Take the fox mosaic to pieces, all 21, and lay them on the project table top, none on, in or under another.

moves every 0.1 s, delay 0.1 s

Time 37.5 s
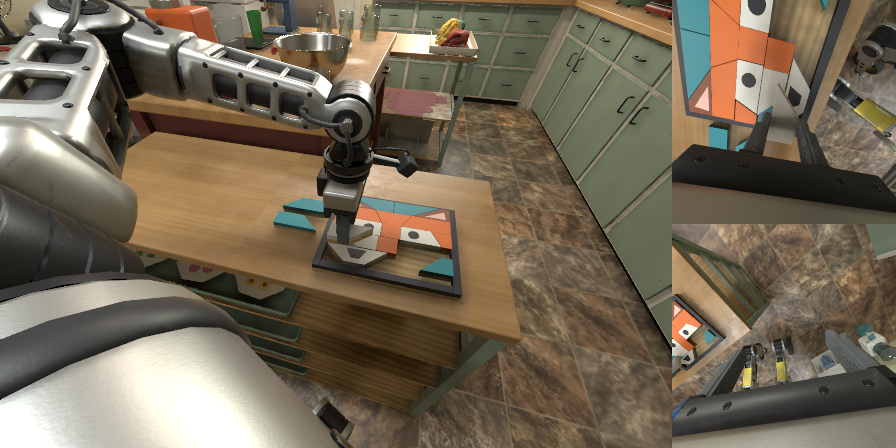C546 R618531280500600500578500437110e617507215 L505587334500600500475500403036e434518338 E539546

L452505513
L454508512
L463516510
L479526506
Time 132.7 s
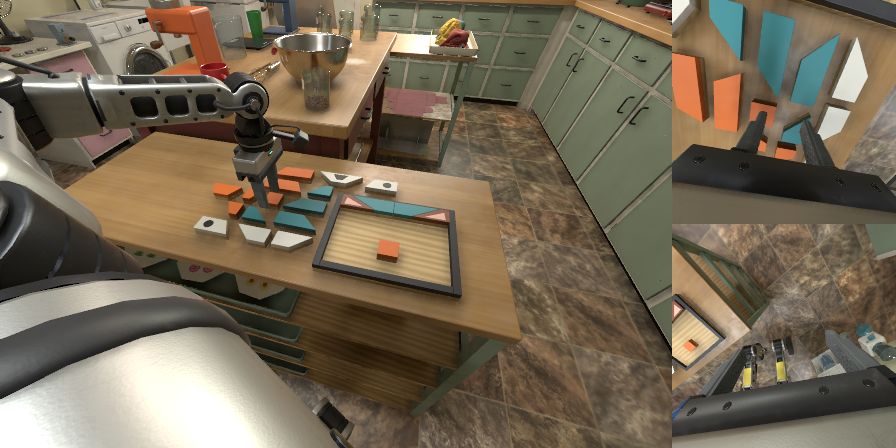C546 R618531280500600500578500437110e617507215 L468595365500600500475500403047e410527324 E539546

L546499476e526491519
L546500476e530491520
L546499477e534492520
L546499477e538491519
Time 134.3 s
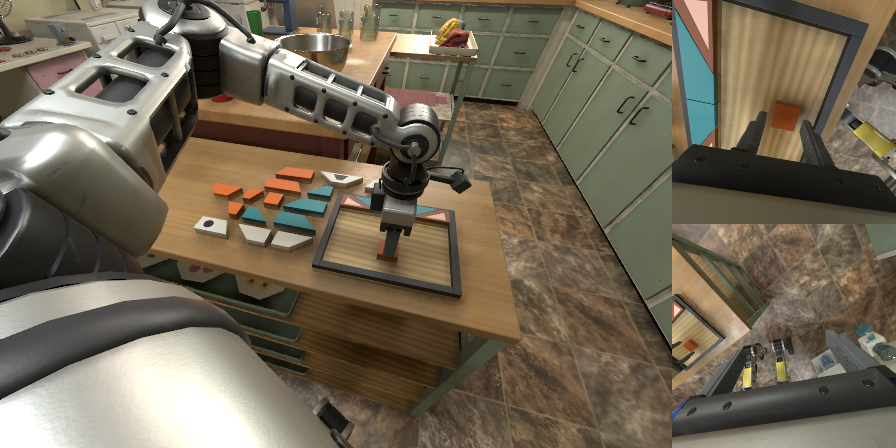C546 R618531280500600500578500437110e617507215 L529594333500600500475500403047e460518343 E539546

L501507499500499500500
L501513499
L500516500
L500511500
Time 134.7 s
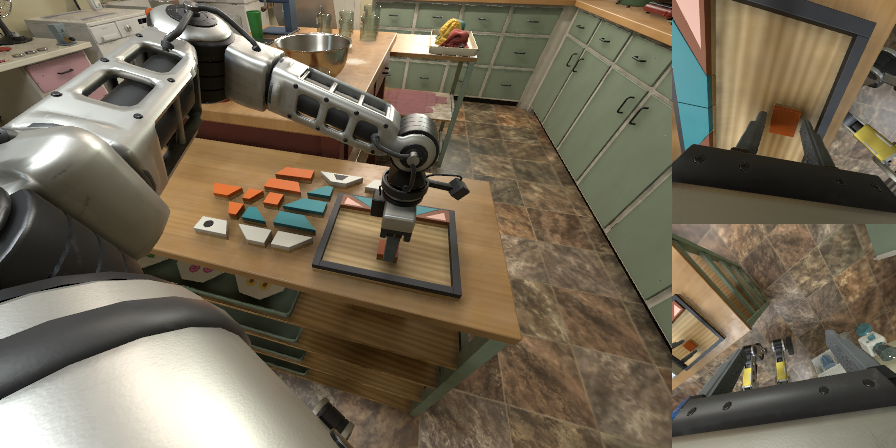C546 R618531280500600500578500437110e617507215 L529598333500600500476500403047e461519343 E539546

L500504500
hold
hold
L500500500500500500480
hold
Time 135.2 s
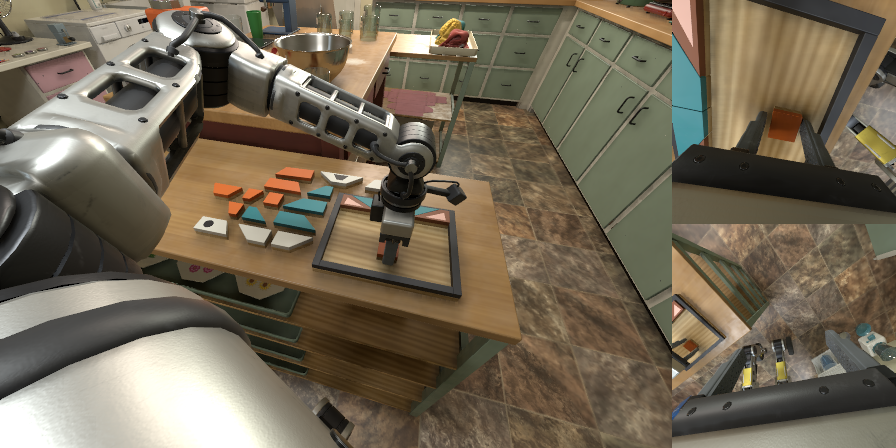C546 R618531280500600500578500437110e617507215 L529600333500600500476500403045e462521343 E539546

hold
hold
L500497500
L500491500
L500483500
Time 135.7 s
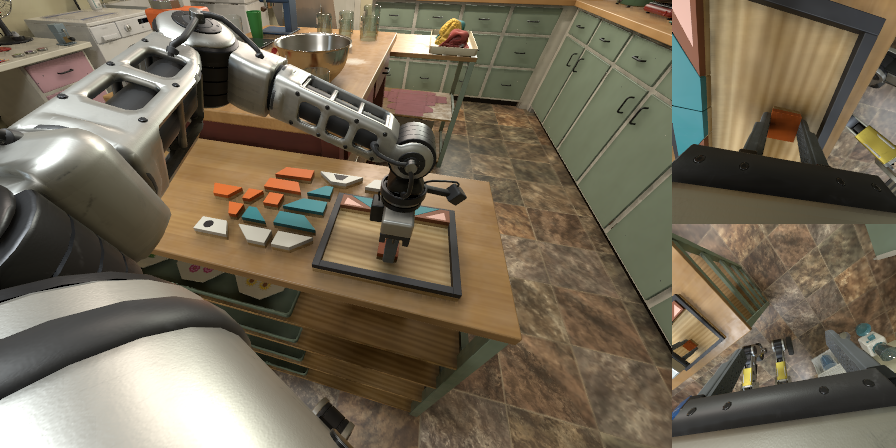C546 R618531280500600500578500437110e617507215 L529600333500600500476500403036e461520343 E539546

L500475500
L494472504
L484475512
L473484521
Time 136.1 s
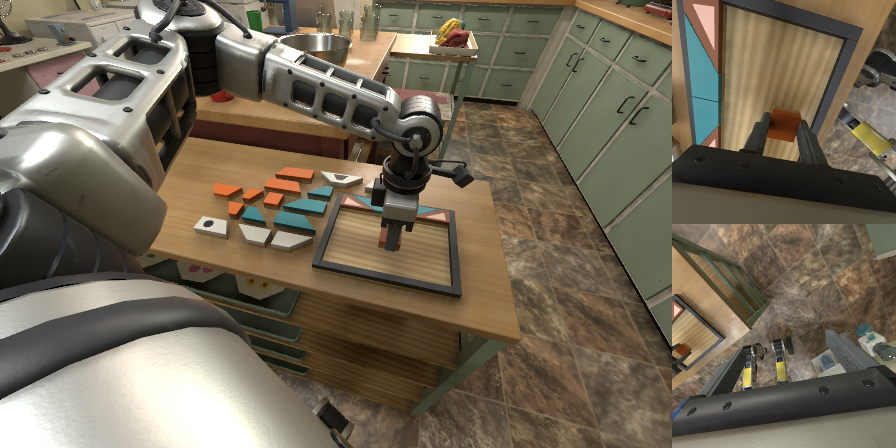C546 R618531280500600500578500437110e617507215 L527589335501600500476500403036e456516342 E539546

L464496527
L459503531e462505493
L458504533e463505491
L458503533e464505489
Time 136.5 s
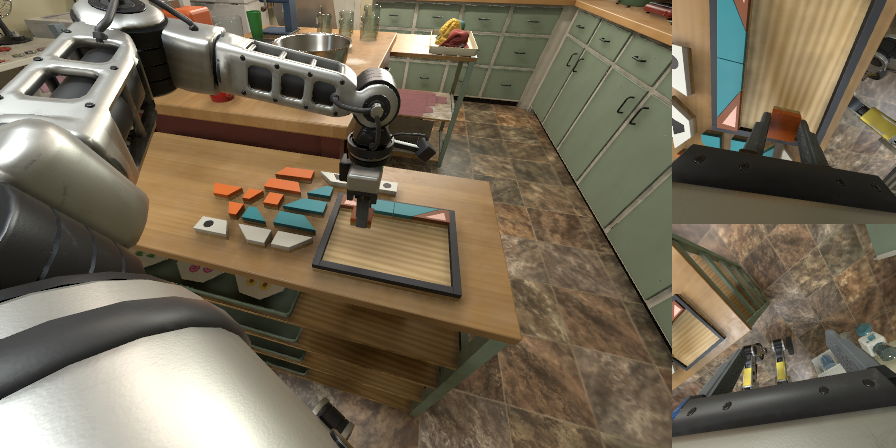C546 R618531280500600500578500437110e617507215 L512587347501600500476500403036e439518339 E539546

L458503532
L459502532
L460502533
L459502532
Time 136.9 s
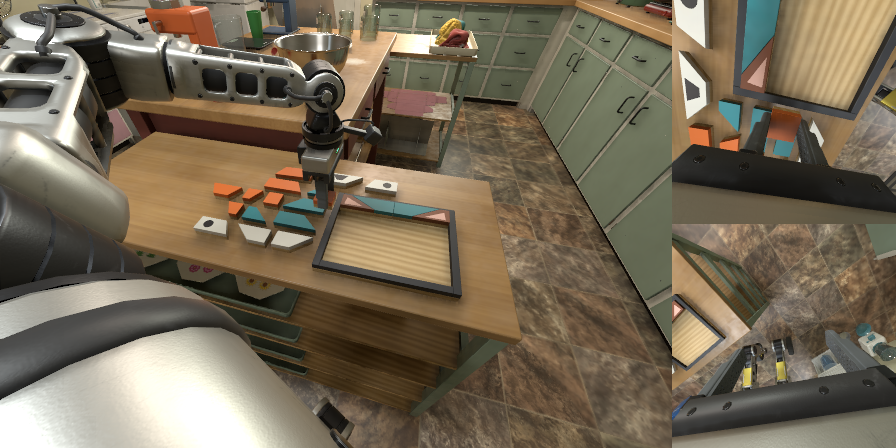C546 R618531280500600500578500437110e617507215 L494588361501600500476500403036e426521334 E539546

L458503531
L458503531
L459503531
L459503532
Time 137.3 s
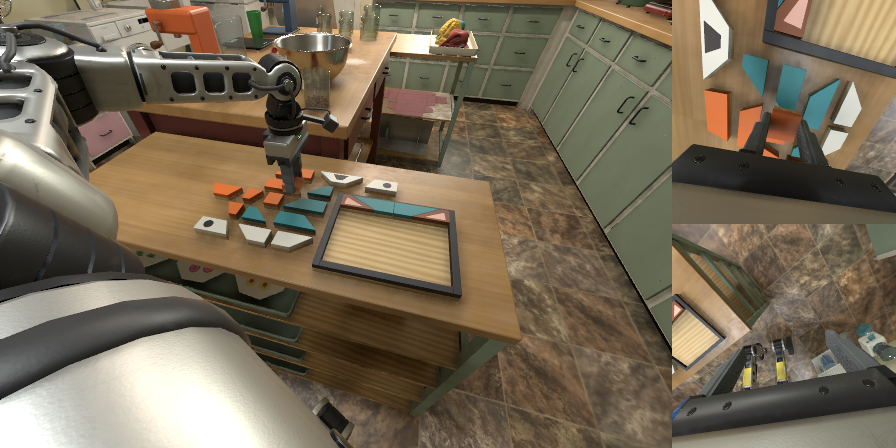C546 R618531280500600500578500437110e617507215 L475589375501600500476500403036e419524330 E539546

L458503533
L459503533
L459505532e504498502
L468513525501501501500
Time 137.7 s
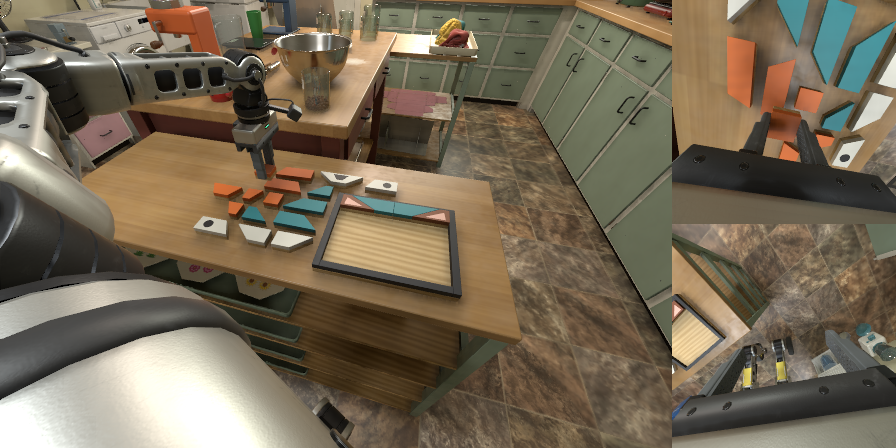C546 R618531280500600500578500437110e617507215 L459591387501600499476499403036e418525329 E539546

L482525514
L493532505
L498527501
L501516500
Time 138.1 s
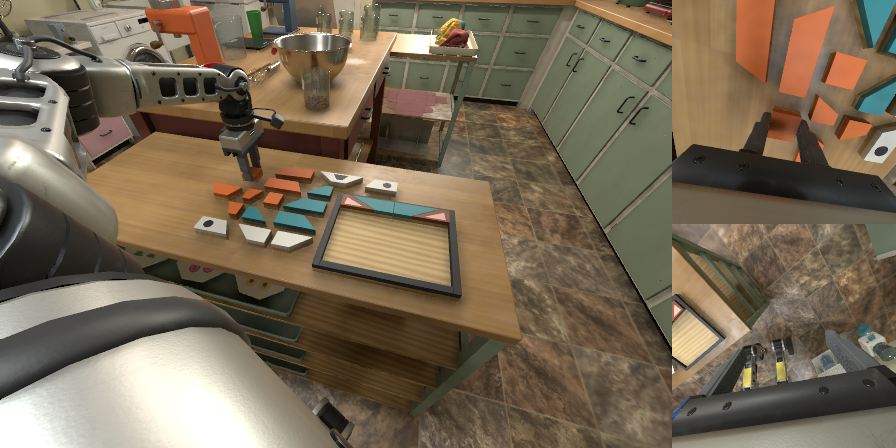C546 R618531280500600500578500437110e617507215 L450602394500600500475500403036e421526332 E539546

L501506500
hold
hold
L500500499500500500514
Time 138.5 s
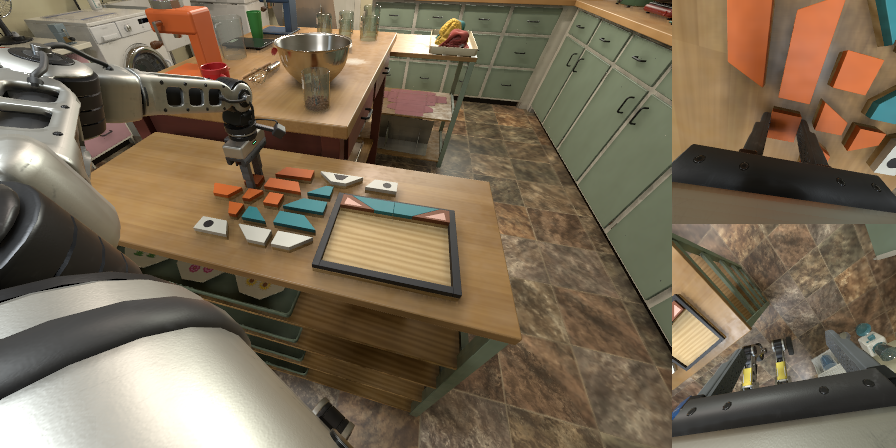C546 R618531280500600500578500437110e617507215 L450604394500600500475500403036e421527332 E539546

L500500499500500500511
L500500500
hold
L500494500
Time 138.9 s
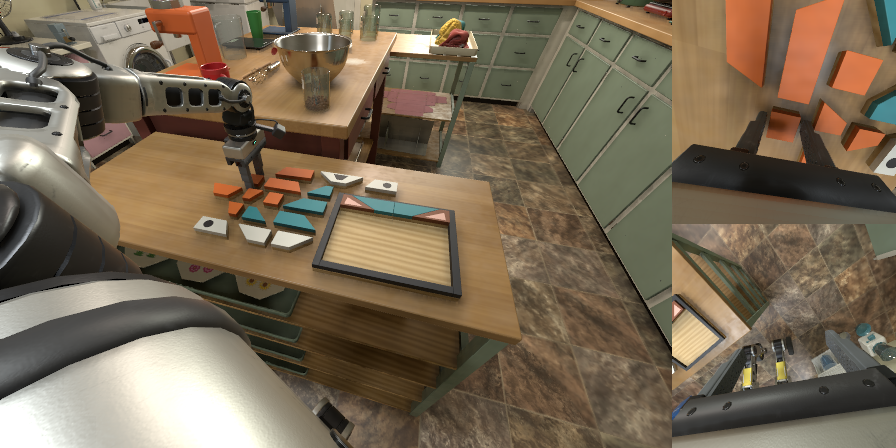C546 R618531280500600500578500437110e617507215 L450604394500600500475500403047e421527332 E539546

L500482500
L510476496
L527478490
L539486485
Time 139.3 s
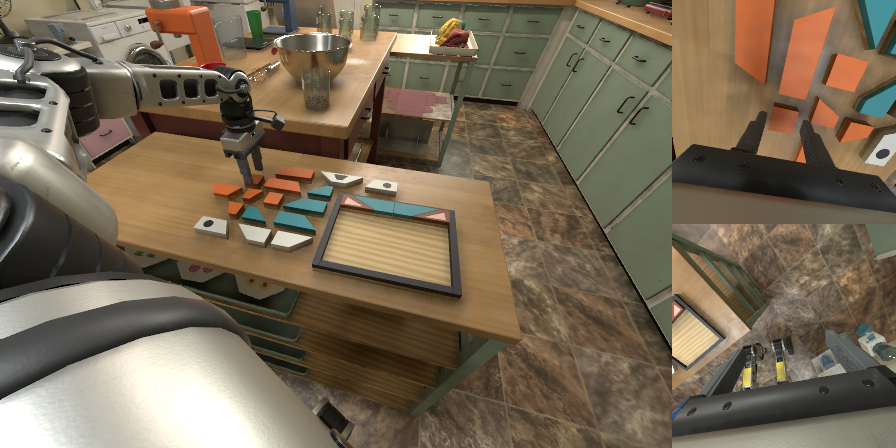C546 R618531280500600500578500437110e617507215 L452598393500600500475500403047e420526331 E539546

L546493482
L549498481e515492508
L550499482
L550499482
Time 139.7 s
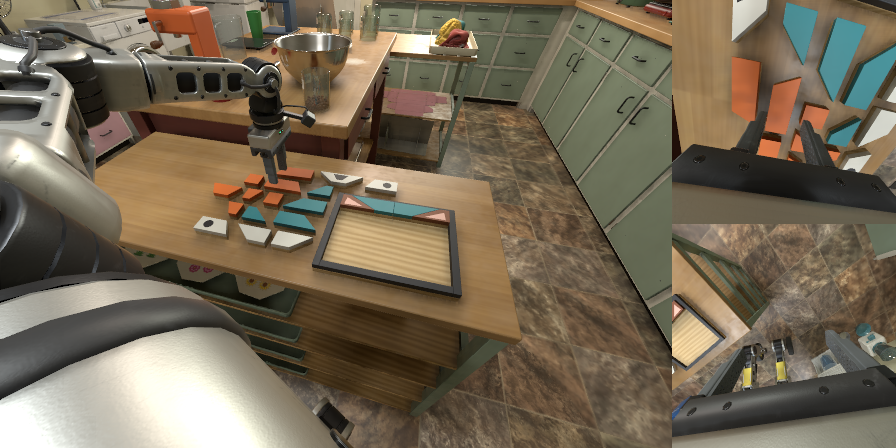C546 R618531280500600500578500437110e617507215 L473594385499600500475500403047e426522335 E539546

L549501480
L549501481
L549500482
L548500482
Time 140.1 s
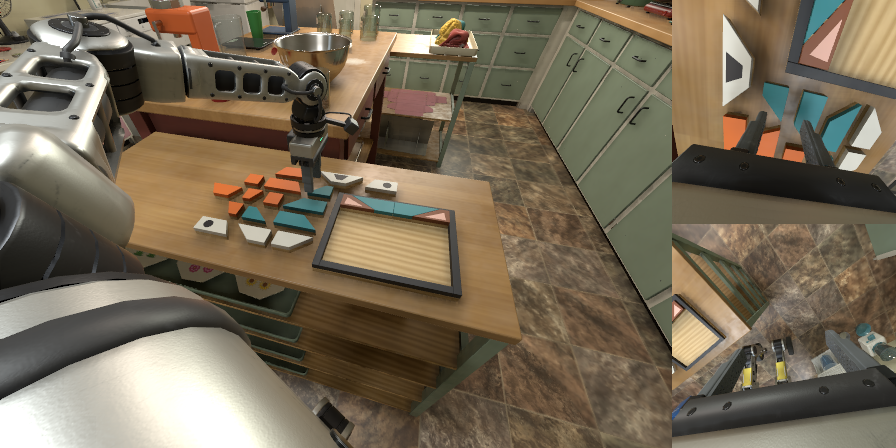C546 R618531280500600500578500437110e617507215 L495594377499600500475500403047e438521339 E539546

L549500482
L549500481e536496507
L548500481e537495505
L542500484500500499500e534496503
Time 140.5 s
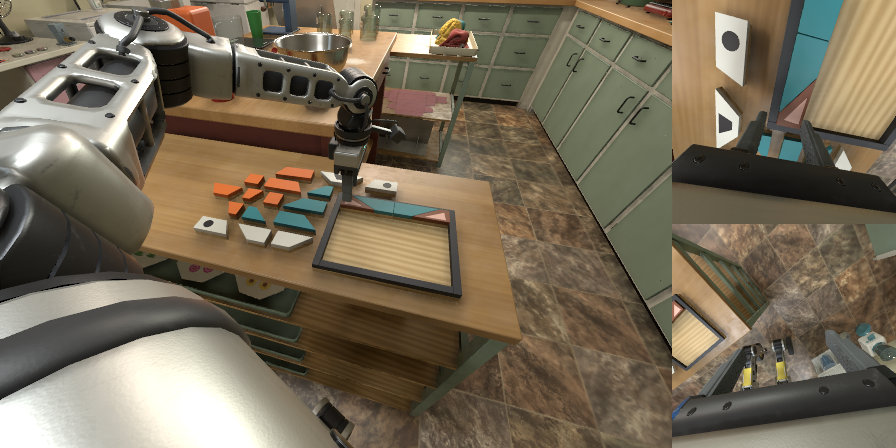C546 R618531280500600500578500437110e617507215 L516594369499600500475500403047e454520343 E539546

L533500488
L522500492
L512501496
L505502499
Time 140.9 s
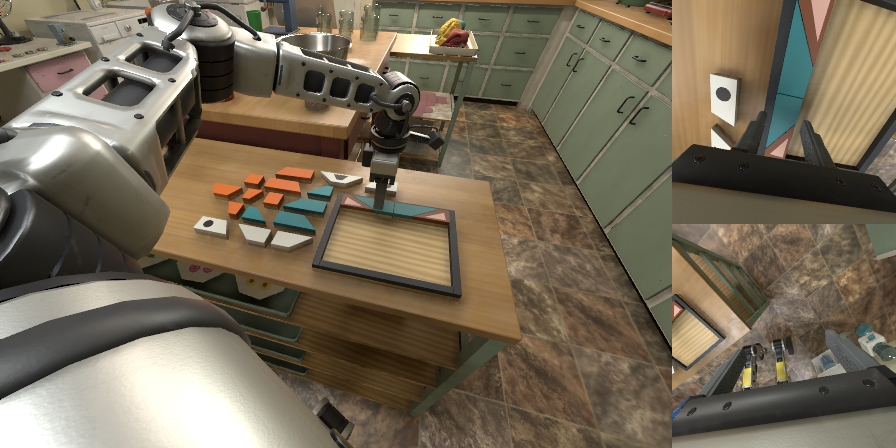C546 R618531280500600500578500437110e617507215 L529594364500600500475500403047e463520343 E539546

hold
hold
hold
L500503500
L501506500
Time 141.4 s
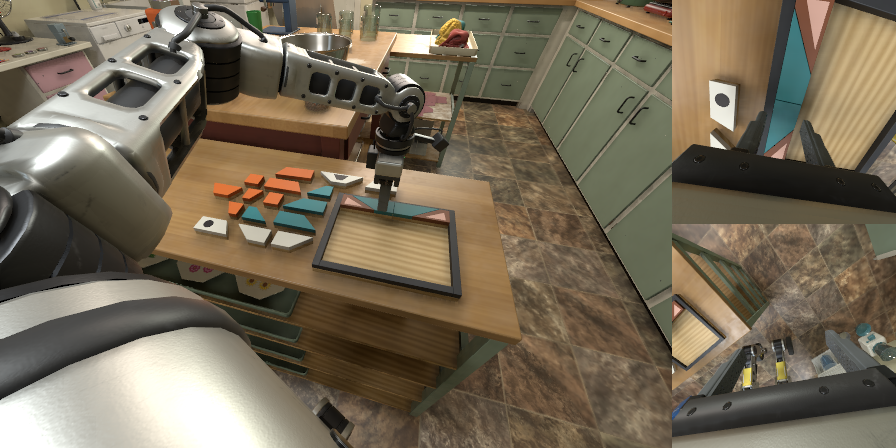C546 R618531280500600500578500437110e617507215 L530595364500600500475500403047e463520343 E539546

L501511500
L500513500
L499509500
hold
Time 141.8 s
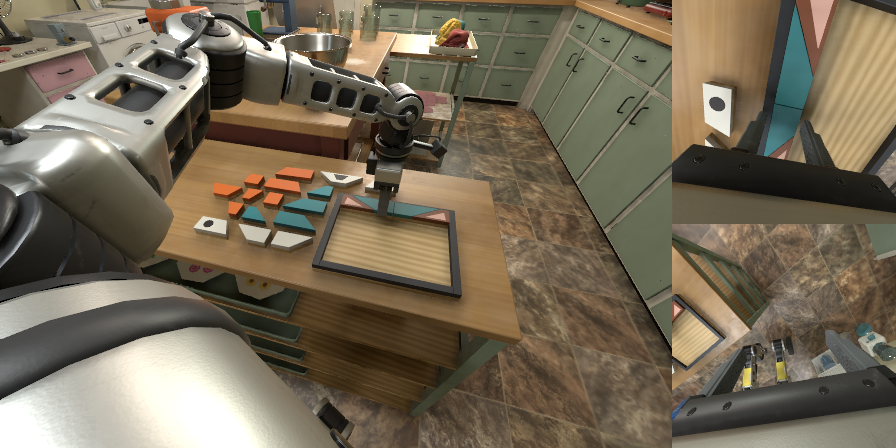C546 R618531280500600500578500437110e617507215 L530599364500600500475500403047e464522343 E539546

hold
L500500500
L500500500500500500480
hold
hold
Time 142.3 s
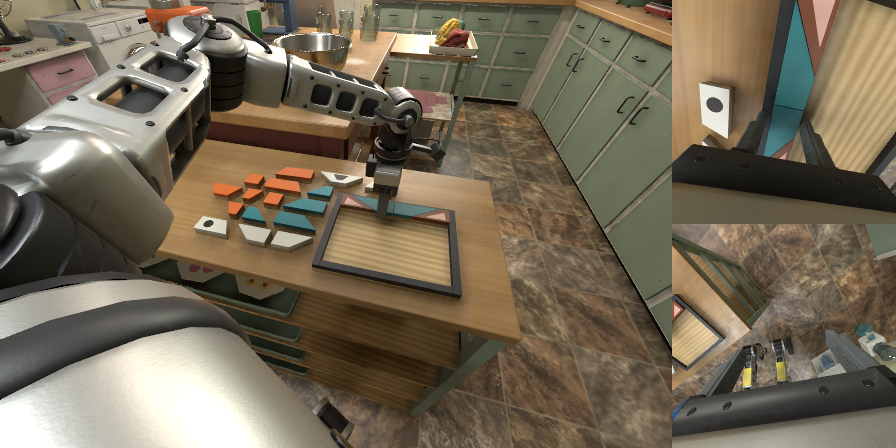C546 R618531280500600500578500437110e617507215 L530600364500600500475500403046e464522343 E539546

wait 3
L501498500
L500494501
L500488501
L499479501
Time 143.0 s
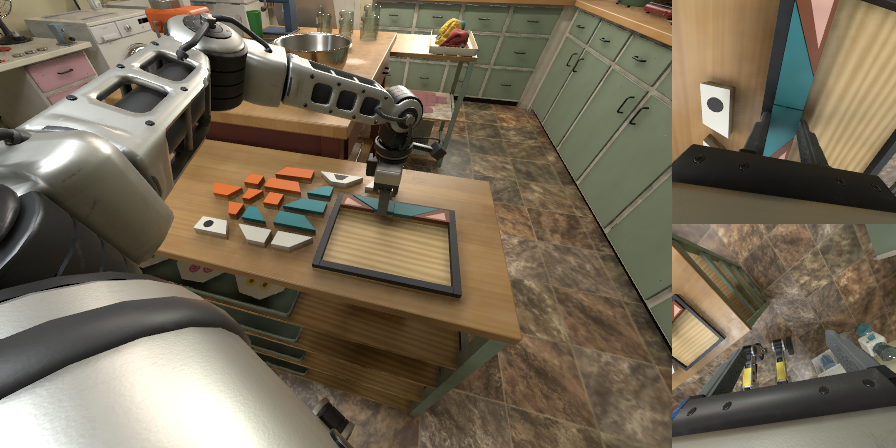C546 R618531280500600500578500437110e617507215 L530599364500600500475500403036e464522343 E539546

L497471501
L487472502
L474479503
L460491503
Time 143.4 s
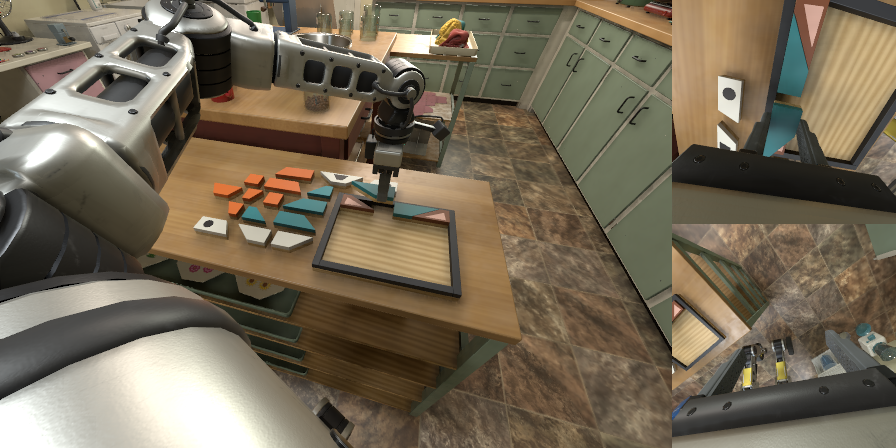C546 R618531280500600500578500437110e617507215 L526587365500600500475500403036e456517342 E539546

L451500502
L447503502
L446503502
L447503503
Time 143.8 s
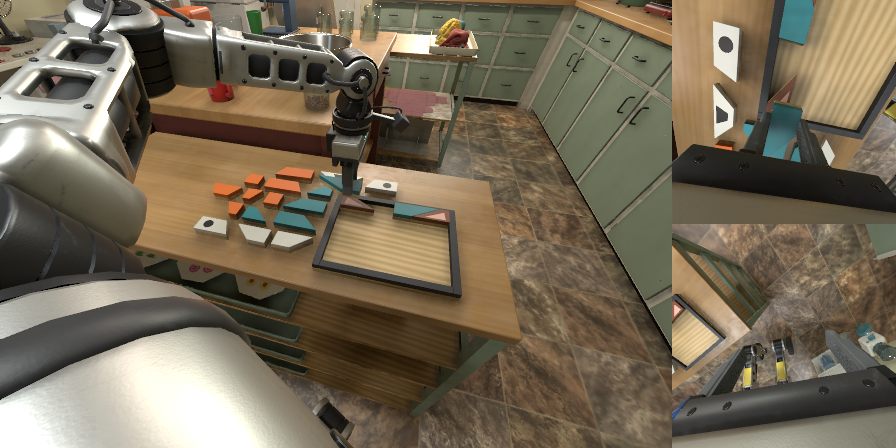C546 R618531280500600500578500437110e617507215 L505586366501600500475500403036e436519338 E539546

L448503503
L448502503
L449502504
L449502504
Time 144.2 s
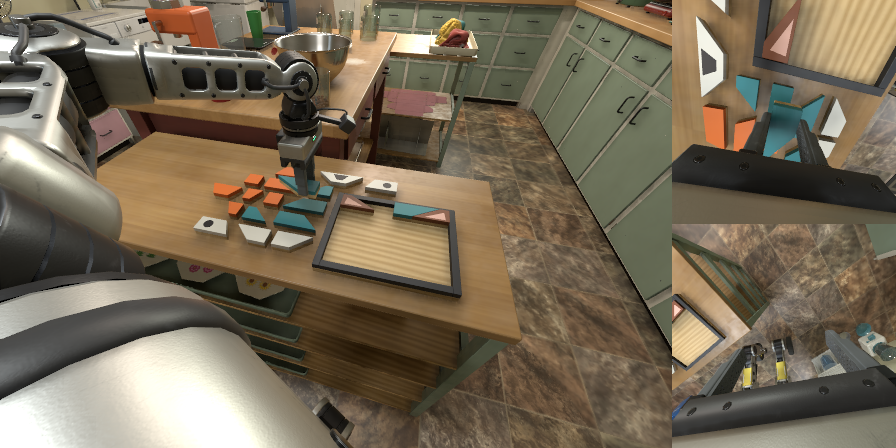C546 R618531280500600500578500437110e617507215 L484587367501600500475500403036e422522332 E539546

L448503503
L447504502
L447503501
L447503501
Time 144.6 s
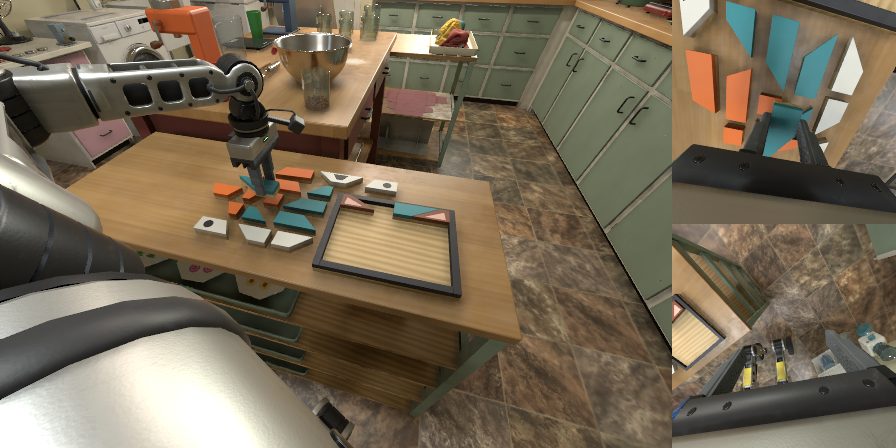C546 R618531280500600500578500437110e617507215 L462588368501600500475500403036e407527321 E539546

L447503502e482515474
L448506503e485515477
L453510503e488513479
L467521501
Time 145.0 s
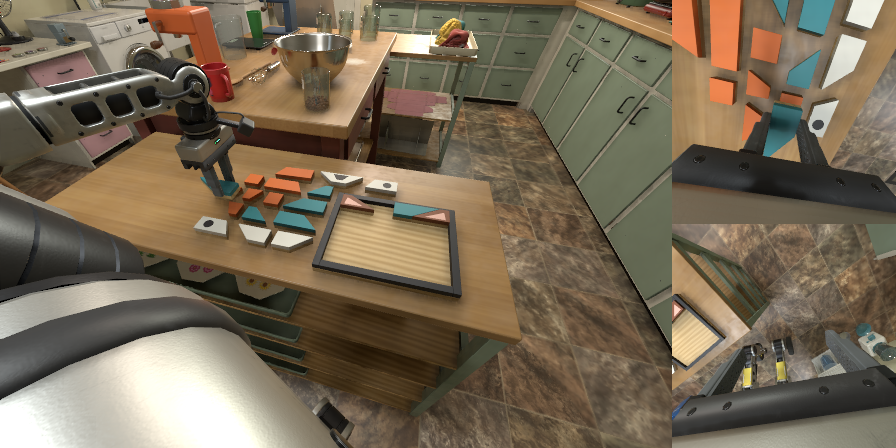C546 R618531280500600500578500437110e617507215 L436591369501600500475500403036e397535307 E539546

L483530500
L493528500
L498520500
L500510500
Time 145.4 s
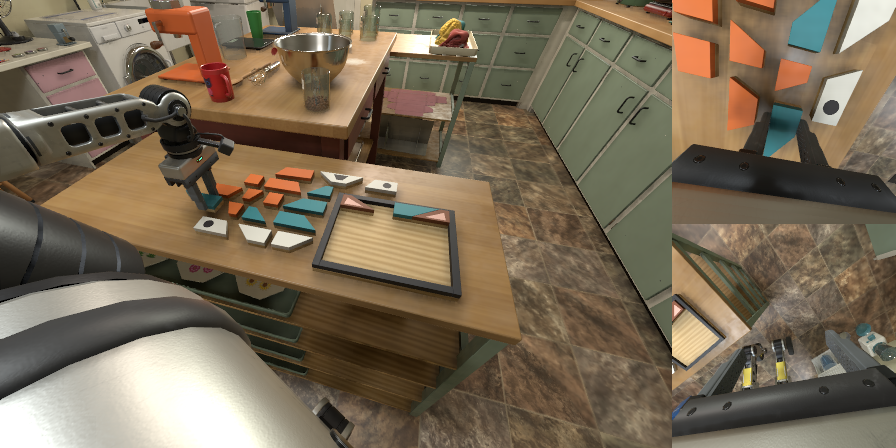C546 R618531280500600500578500437110e617507215 L429602369500600500475500403036e397535306 E539546

hold
hold
L500501500500500500515
L501500500500500500511
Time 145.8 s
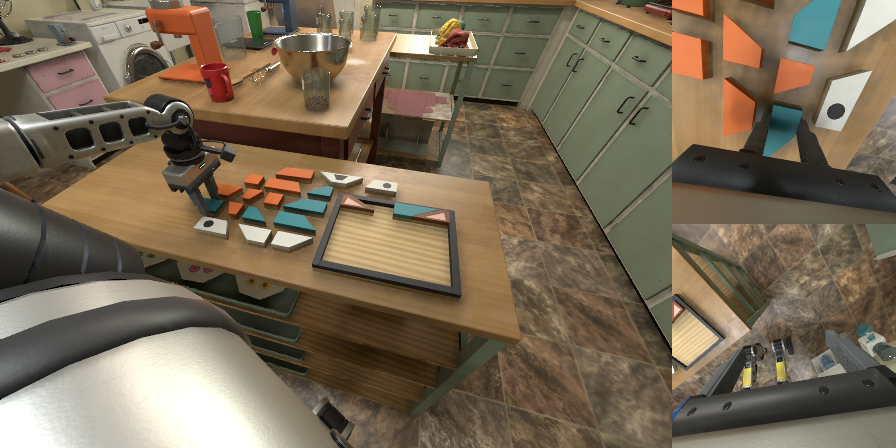C546 R618531280500600500578500437110e617507215 L429603369500600500475500403036e397535306 E539546

hold
hold
L500497500
L501486501
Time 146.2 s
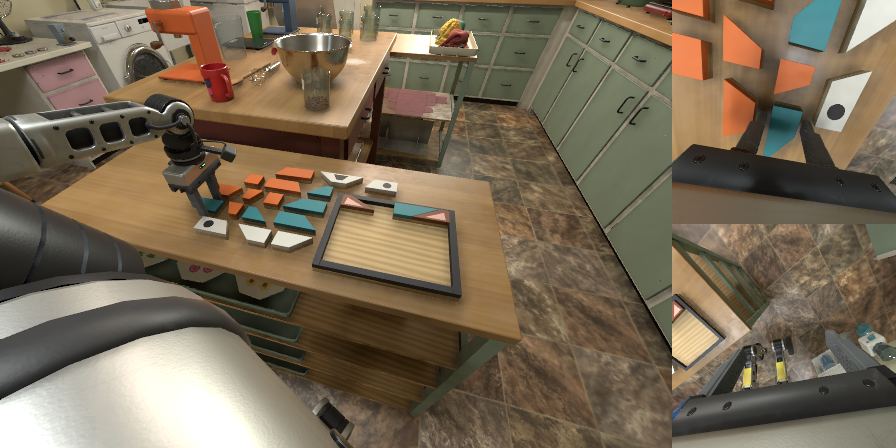C546 R618531280500600500578500437110e617507215 L429603369500600500475500403047e397535306 E539546

L506475501
L524477500
L542485500
L552493501
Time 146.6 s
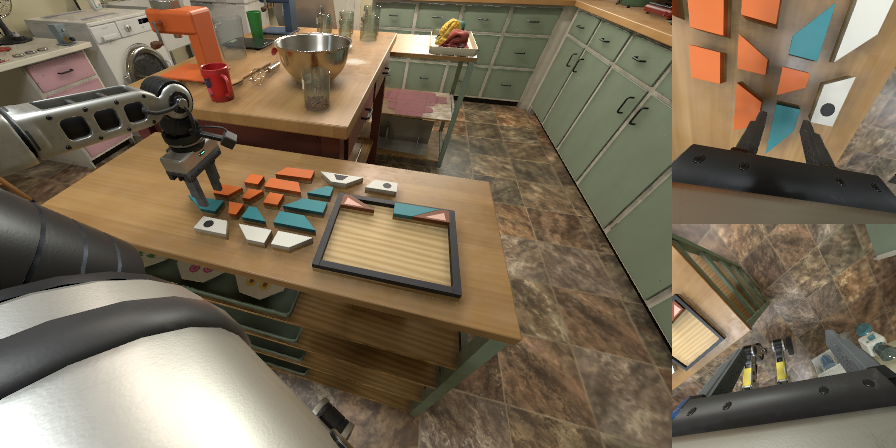C546 R618531280500600500578500437110e617507215 L436595370500600500475500403047e399533310 E539546

L556498503
L557501501
L556500499
L556499499
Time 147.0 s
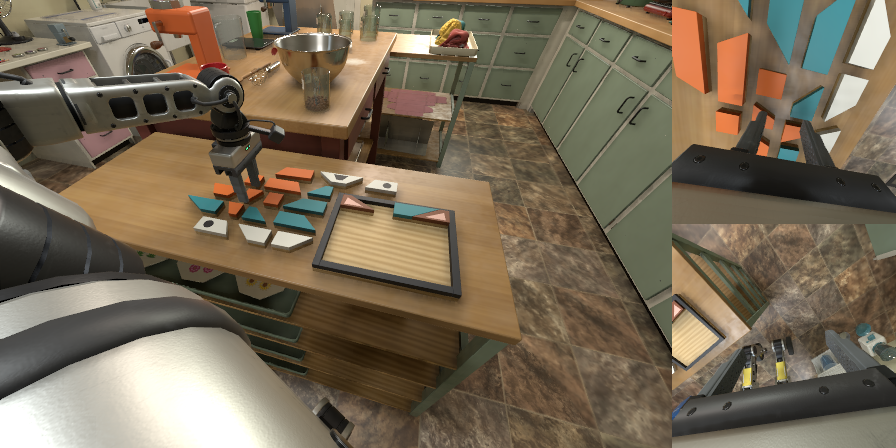C546 R618531280500600500578500437110e617507215 L460594370500600500475500403047e410527323 E539546

L555499500e536485528
L555500500e540484527
L555500499
L556501498
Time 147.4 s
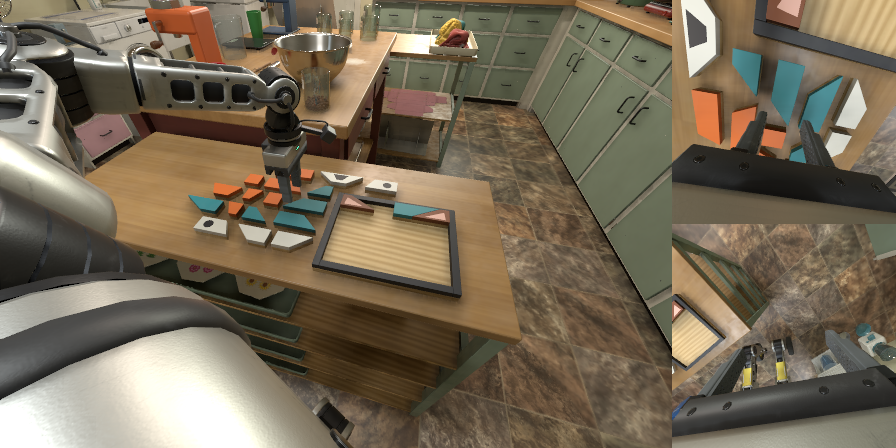C546 R618531280500600500578500437110e617507215 L482594370500600500475500403047e422522332 E539546

L554500498
L545500499
L534501501
L520503501
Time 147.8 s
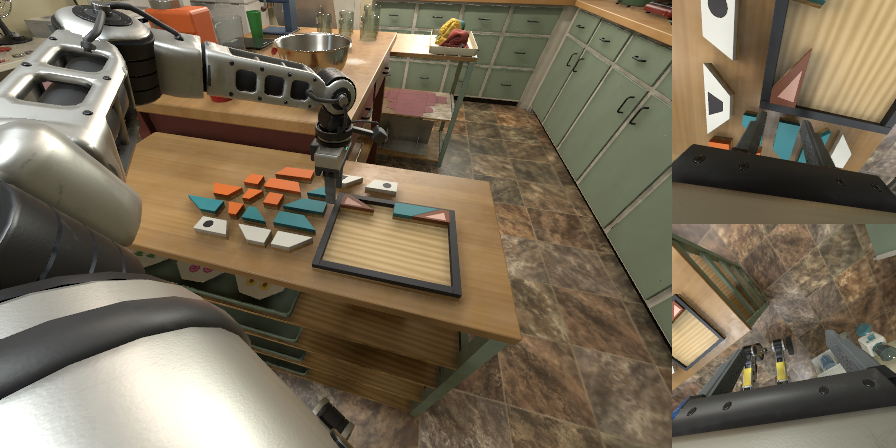C546 R618531280500600500578500437110e617507215 L506594369500600500475500403047e444519341 E539546

L509503501
hold
L500500500
hold
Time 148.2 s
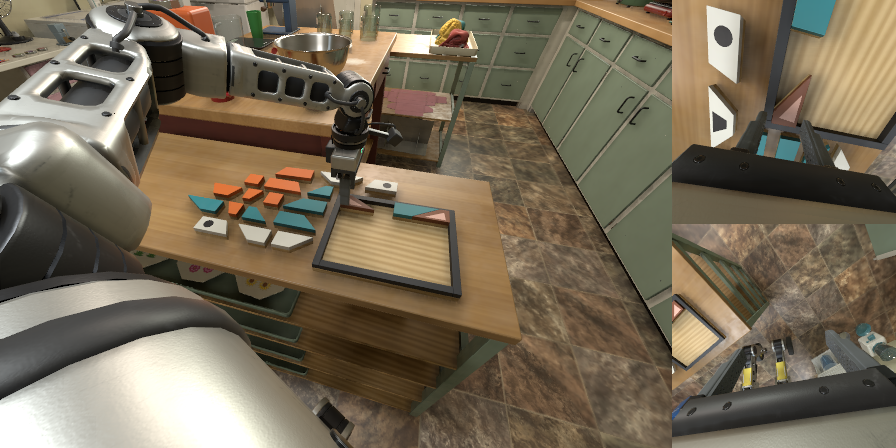C546 R618531280500600500578500437110e617507215 L510595369500600500475500403047e446519341 E539546

hold
L499503500
L498506500
L499510500
L500512500
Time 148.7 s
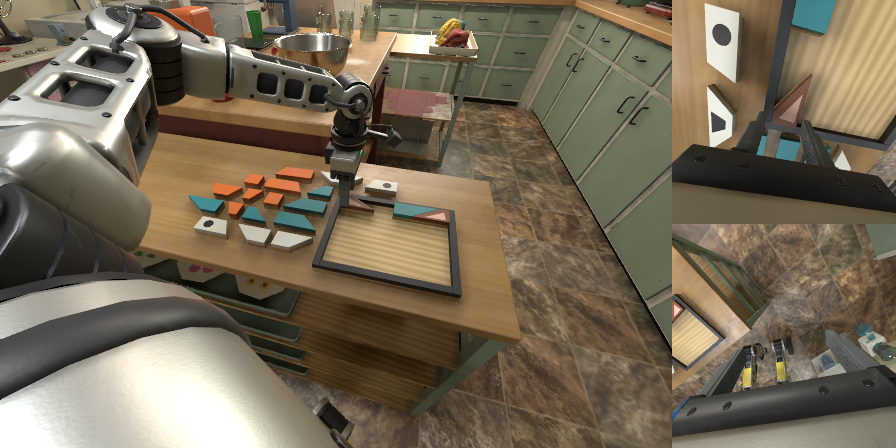C546 R618531280500600500578500437110e617507215 L509596369500600500475500403047e446520341 E539546

L500509500
hold
hold
hold
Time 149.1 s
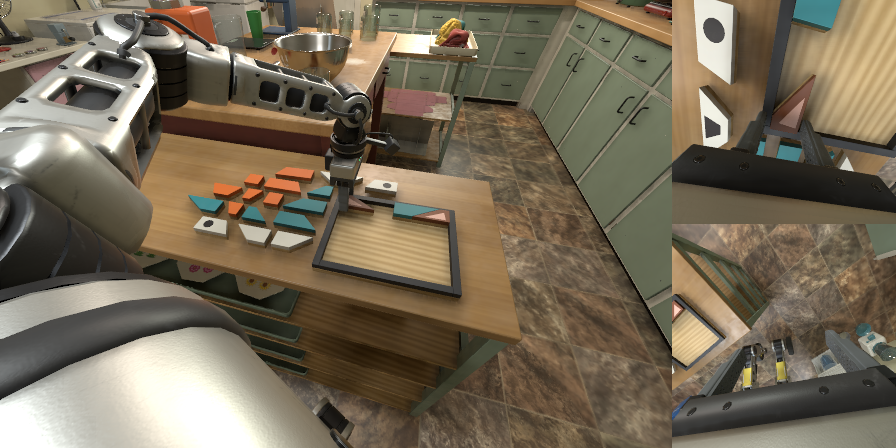C546 R618531280500600500578500437110e617507215 L509600369500600500475500403047e446521342 E539546

L500499500500500500480
hold
L500500500
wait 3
L500497500
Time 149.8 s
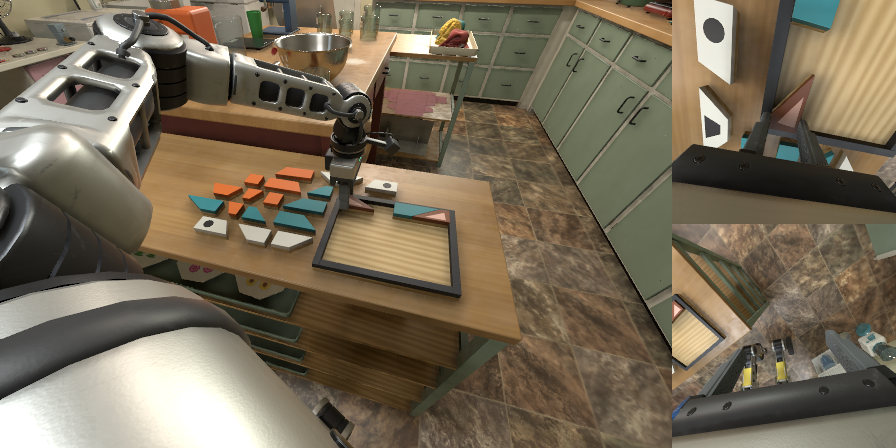C546 R618531280500600500578500437110e617507215 L509599369500600500475500403036e446521342 E539546

L501492498
L502483498
L502474498e498487498
L494472498
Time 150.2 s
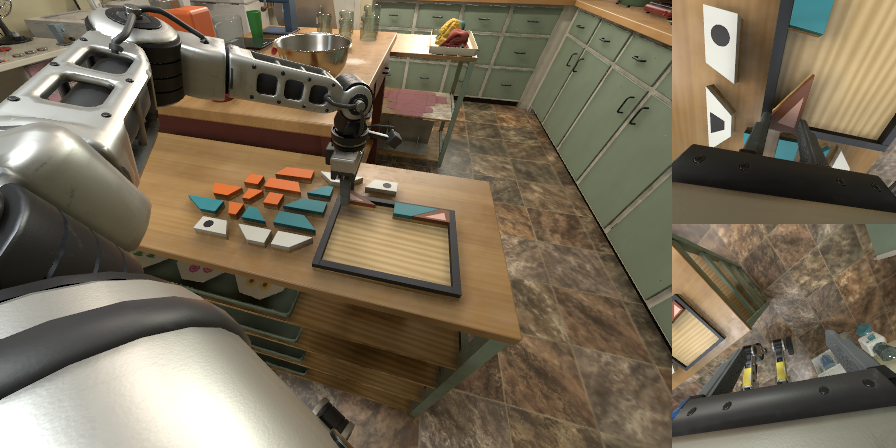C546 R618531280500600500578500437110e617507215 L510594369500600500475500403036e446520341 E539546

L479475498
L464484497
L454494496
L448501496
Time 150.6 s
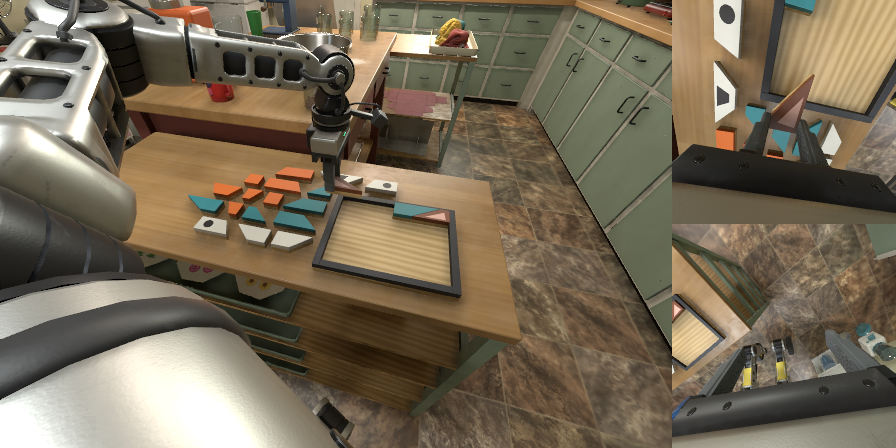C546 R618531280500600500578500437110e617507215 L499585367500600500475500403036e436516338 E539546

L446504496
L445504495
L445503494
L446502495
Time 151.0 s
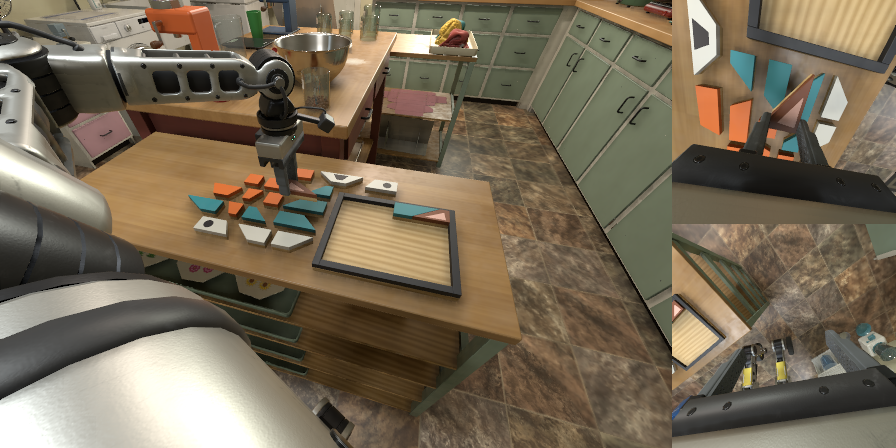C546 R618531280500600500578500437110e617507215 L472587365501600500475500403036e412525325 E539546

L446503496
L446504496
L446505495e476521466
L446504496e480523466
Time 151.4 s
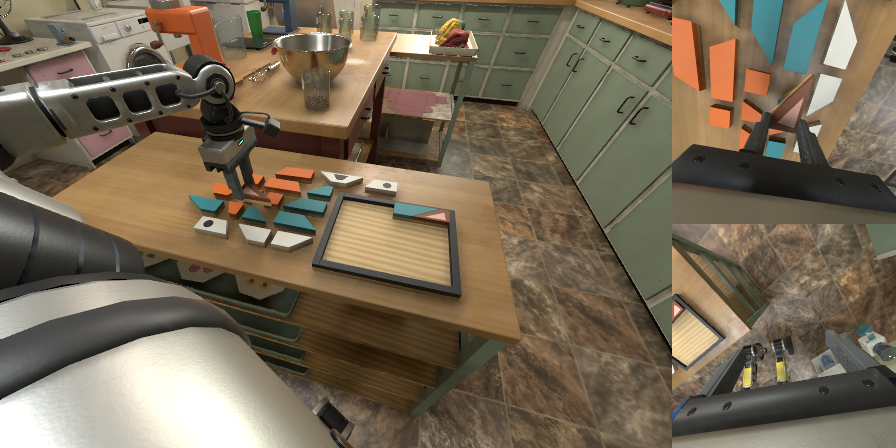C546 R618531280500600500578500437110e617507215 L448588363501600500475500403036e399533310 E539546

L447504497
L448503497
L448503495
L449504495
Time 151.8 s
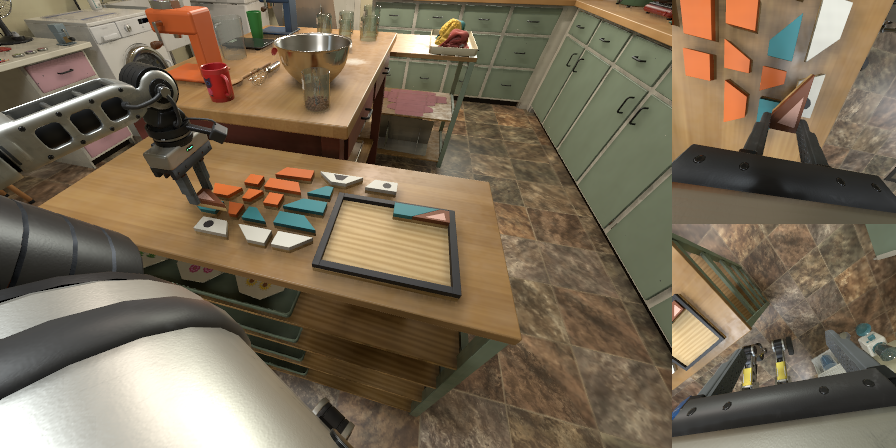C546 R618531280500600500578500437110e617507215 L428589362501600500475500403036e394539300 E539546

L450506496e494509479
L459513497e496508484
L476526498e498506490
L489531499e500504497
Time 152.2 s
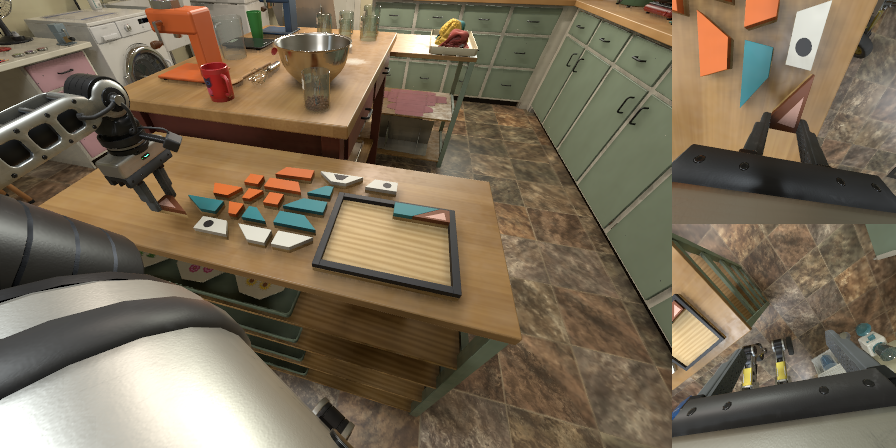C546 R618531280500600500578500437110e617507215 L409594360501600500475500403036e392543291 E539546

L496526500
L499516500
L499507499
hold
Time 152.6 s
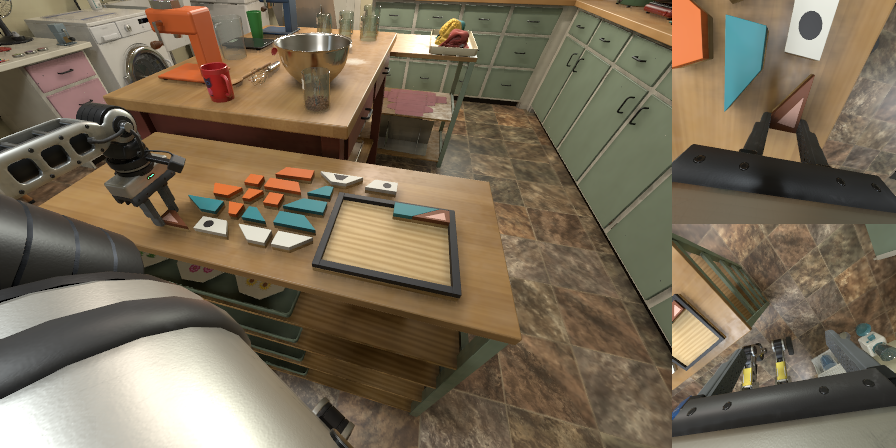C546 R618531280500600500578500437110e617507215 L407603360500600500475500403036e391544290 E539546

hold
L500500500500500500500
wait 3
L500501500500500500515
L500501500500500500511
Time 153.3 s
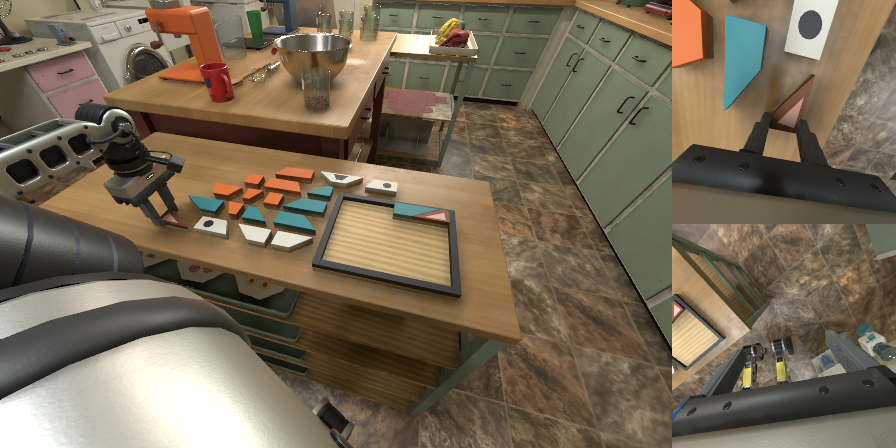C546 R618531280500600500578500437110e617507215 L407603360500600501475501403037e391544289 E539546

hold
L500500500499499500500
L500499500
L501489501500500500500
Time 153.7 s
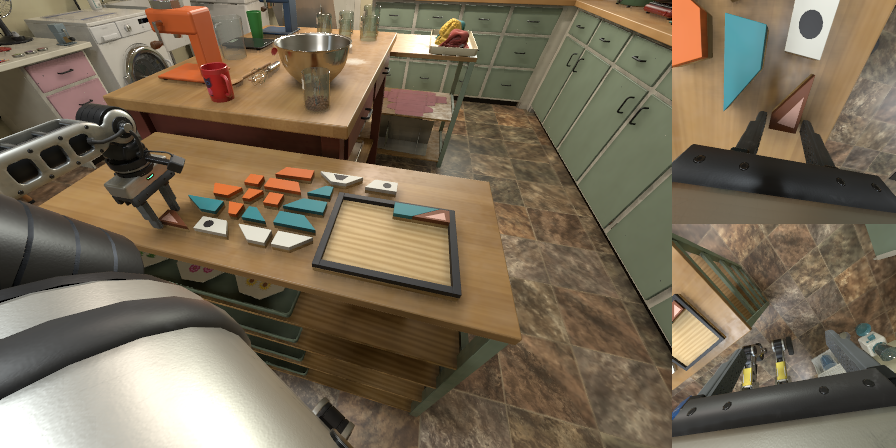C546 R618531280500600500578500437110e617507215 L407603360500600500476500403047e391544290 E539546

L504477501
L518476501
L534483501e503498511
L546490501e505498516
